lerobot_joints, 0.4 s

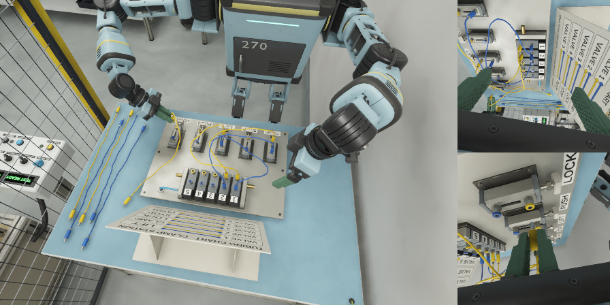R joints 101 86 -109 110 131 -56 -89, 350 -342 115, 0 70 -71, -100 1 2, 11. L joints 117 10 -81 41 109 -96 -70, 619 74 347, -9 -37 -93, 97 -25 1, 110. Torso joints 472. Base. Camera 943 -26 911, -51 -7 -86, -15 99 1
{"right_j1.pos": 100.9, "right_j2.pos": 86.5, "right_j3.pos": -108.5, "right_j4.pos": 110.0, "right_j5.pos": 130.6, "right_j6.pos": -55.8, "right_j7.pos": -88.9, "right_grip.pos": 10, "left_j1.pos": 117.3, "left_j2.pos": 9.9, "left_j3.pos": -81.1, "left_j4.pos": 40.7, "left_j5.pos": 109.5, "left_j6.pos": -96.3, "left_j7.pos": -69.7, "left_grip.pos": 100, "t1.pos": 472.1, "forward.pos": 0.0, "left.pos": 0.0, "turn_left.pos": 0.0}

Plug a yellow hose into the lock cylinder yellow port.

{"right_j1.pos": 100.4, "right_j2.pos": 86.2, "right_j3.pos": -108.8, "right_j4.pos": 110.0, "right_j5.pos": 130.4, "right_j6.pos": -55.1, "right_j7.pos": -89.1, "right_grip.pos": 0, "left_j1.pos": 117.3, "left_j2.pos": 9.9, "left_j3.pos": -81.1, "left_j4.pos": 40.6, "left_j5.pos": 109.5, "left_j6.pos": -96.3, "left_j7.pos": -69.8, "left_grip.pos": 100, "t1.pos": 472.1, "forward.pos": 0.0, "left.pos": -0.1, "turn_left.pos": 0.0}
